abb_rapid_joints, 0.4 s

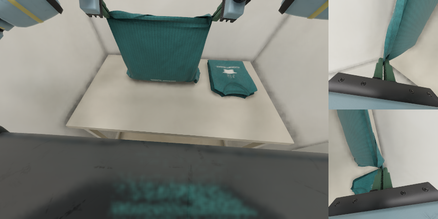R joints 129 32 -96 83 -105 63 -37, 682 -160 1205, 70 13 -70, 71 0 70, 3. L joints 117 40 -77 84 60 -80 -45, 682 273 1208, 70 8 -70, -71 0 -71, 5. Torso joints 467. Base. Camera 144 5 1371, 53 4 -85, 7 -100 0
T_ROB_R: MoveAbsJ [129.0,32.1,-96.2,82.7,-104.5,63.1,-36.5], vmax, fine, tool0;
T_ROB_R: g_MoveTo 2.8;
T_ROB_L: MoveAbsJ [117.1,40.0,-77.0,84.3,60.1,-79.5,-45.2], vmax, fine, tool0;
T_ROB_L: g_MoveTo 4.9;
Set_torso [466.9];
Set_base [0.0,0.0,0.0];

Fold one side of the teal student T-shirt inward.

T_ROB_R: MoveAbsJ [127.7,29.3,-95.8,76.1,-103.5,61.8,-40.4], vmax, fine, tool0;
T_ROB_R: g_MoveTo 0.0;
T_ROB_L: MoveAbsJ [117.7,37.1,-78.3,77.9,60.4,-76.9,-47.8], vmax, fine, tool0;
T_ROB_L: g_MoveTo 6.7;
Set_base [-21.8,0.0,-0.1];
